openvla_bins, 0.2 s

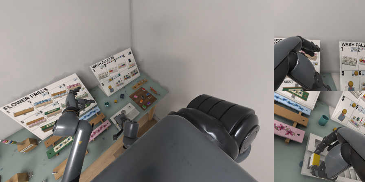R -123 240 681, -16 62 77, -47 -73 50, 14, tips 16 24 124, 25 65 125, 6 45 64, -14 42 56. L -305 28 561, 24 -18 95, 79 60 -8, 96, tips 17 13 122, 29 -106 123, 6 -107 125, -18 -107 121. Base. Camera 1534, 0 -61 -79

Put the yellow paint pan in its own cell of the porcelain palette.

128 129 129 128 128 128 0 128 128 128 128 128 128 128 128 128 128 128 128 128 128 128 128 128 128 255 128 128 128 128 128 128 128 128 128 128 128 128 128 128 128
